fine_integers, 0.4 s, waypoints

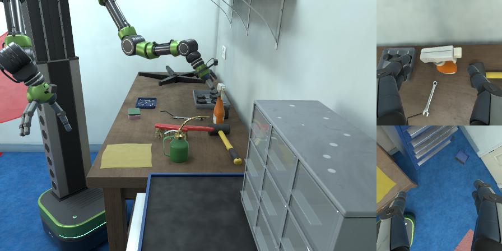R 667 -382 1092, 45 -17 -88, 16 -95 26, 126, tips 0 -75 146, 12 74 147, -12 74 147. L 735 414 1098, 20 67 -71, 71 -60 -36, 112, tips 0 65 146, 12 -64 146, -12 -64 146. Camera 1553 -701 1481, -61 69 -40, 74 67 3
66720,-38248,109237,28299,3131,6471,12610,0,-7487,14558,1151,7365,14673,-1152,7364,14673,73512,41421,109838,-22943,-8794,-6140,11164,0,6522,14559,1152,-6352,14639,-1151,-6352,14639

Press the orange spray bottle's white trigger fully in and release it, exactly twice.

66734,-38236,109230,28301,3130,6470,12610,0,-7483,14560,1151,7360,14675,-1152,7360,14675,74399,44423,106790,-22952,-8785,-6165,11213,0,6491,14481,1152,-6386,14632,-1152,-6386,14632
